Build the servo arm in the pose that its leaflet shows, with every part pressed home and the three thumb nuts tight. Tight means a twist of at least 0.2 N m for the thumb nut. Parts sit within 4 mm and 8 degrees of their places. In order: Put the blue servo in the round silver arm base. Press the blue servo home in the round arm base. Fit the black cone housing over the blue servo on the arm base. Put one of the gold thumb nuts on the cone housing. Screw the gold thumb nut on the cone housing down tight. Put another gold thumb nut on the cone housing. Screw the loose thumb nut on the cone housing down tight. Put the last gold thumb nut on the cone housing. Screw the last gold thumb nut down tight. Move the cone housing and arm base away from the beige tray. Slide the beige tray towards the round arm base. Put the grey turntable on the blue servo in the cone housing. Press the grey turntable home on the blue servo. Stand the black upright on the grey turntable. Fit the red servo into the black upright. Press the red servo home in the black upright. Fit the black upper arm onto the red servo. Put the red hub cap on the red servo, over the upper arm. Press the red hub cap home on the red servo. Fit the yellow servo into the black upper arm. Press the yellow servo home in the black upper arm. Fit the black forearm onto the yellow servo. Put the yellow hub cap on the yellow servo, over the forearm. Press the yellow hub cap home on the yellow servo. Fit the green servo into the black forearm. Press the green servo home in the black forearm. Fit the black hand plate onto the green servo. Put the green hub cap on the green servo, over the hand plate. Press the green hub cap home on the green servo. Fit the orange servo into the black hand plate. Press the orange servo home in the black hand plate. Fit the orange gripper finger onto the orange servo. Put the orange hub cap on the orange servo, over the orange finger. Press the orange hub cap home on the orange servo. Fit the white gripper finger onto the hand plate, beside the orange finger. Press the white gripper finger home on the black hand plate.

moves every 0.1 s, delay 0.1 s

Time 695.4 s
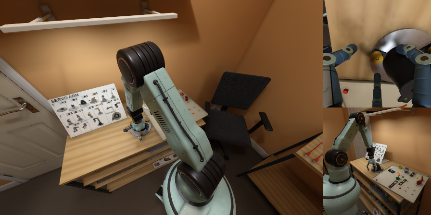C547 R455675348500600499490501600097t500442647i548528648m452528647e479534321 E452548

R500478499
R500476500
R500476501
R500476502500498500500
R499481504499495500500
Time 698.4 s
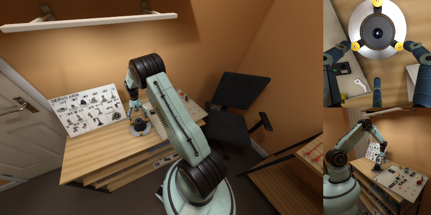C547 R448665379505598480405510529116t500434647i557533647m443533646e481548336 E452548

R500504500
hold
hold
hold
R501497496501500500500
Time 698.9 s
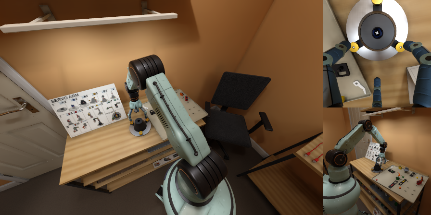C547 R448667379504598480405510529116t500434647i557533647m443533646e480549336 E452548

R502494491503500501500
R503489485506500501500
R504485479508500501500
R504483477509500502500
R504484478509500502500
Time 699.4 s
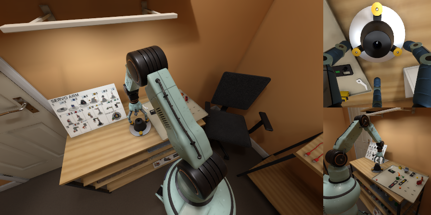C547 R449662371503599490405506530116t500434647i557533647m443533646e482539329 E452548

R503487483507500501500
R502492489504500501500
R501496495
hold
hold
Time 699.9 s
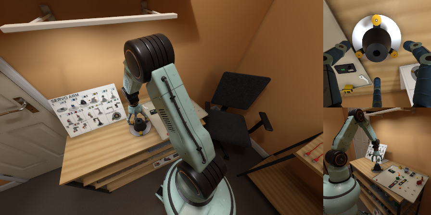C547 R450657365500600499405501530116t500434647i557533647m443533646e485529320 E452548

hold
R500506500
R501512500
R501520500501500500500
R501527499
R501531499
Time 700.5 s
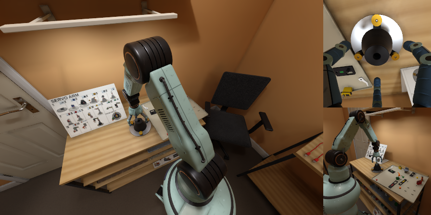C547 R451662365501600499405501530116t500434647i557533647m443533646e484532322 E452548

R501531499
R500525500
R500518500
R500512500
R500507500
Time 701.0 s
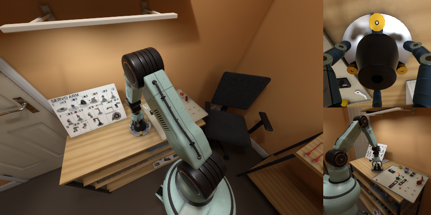C547 R451677365501600500405501530116t500434647i557533647m443533646e479541328 E452548

R500503500
R500501500
hold
hold
Rt500507500i497498500m505497501
Rm505497501
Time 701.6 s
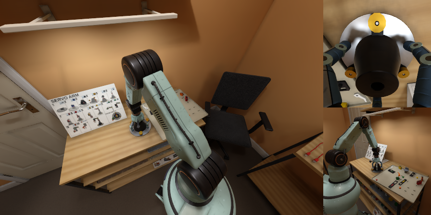C547 R451679365500600500405501530115t500434647i557533647m443533646e478542329 E452548

Ri497498500m504497500
Rt500501500i497498500m503498500
Ri497498500m503498500
Rt500501500i497498500m504498500
Rt500502500i496498500
Rt500503500i496498500m504498500
Rt500503500i496498500m504498500
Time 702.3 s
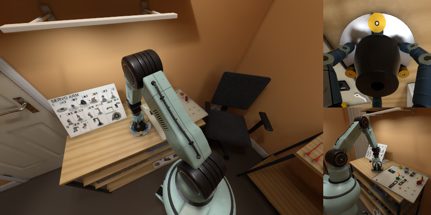C547 R451679365500600500405501530099t500442647i550529647m451528647e478542329 E452548

Rt500503500i496498500m499500500
Rt500503500i496498500m499500500
Rt500503500i501500500
Rt500498500i500499500
Rt500510499i484490498m516491499
Rt500524496i468481492m532482493
Rt500533493i458476485m543476486
Rt500532493
hold
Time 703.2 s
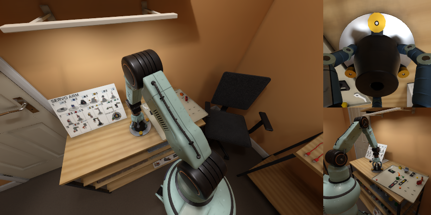C547 R451679365500600500405501530088t500449646i545526646m453527646e478542329 E452548

hold
R500498500
R500496500
R500492500
R500488500
R499483499501499501500
R498482498501497501500
R496479497500494500500
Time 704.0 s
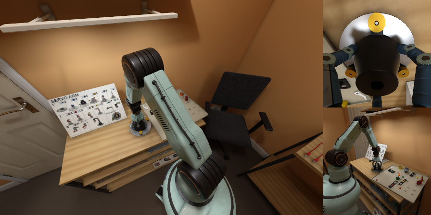C547 R451676364500600500405500530088t500449646i545525646m454527647e479540327 E452548

R494483495500491500500
R491489493500487500500
R490494491500484500500
R489495492500483500500
R489495491500483500500
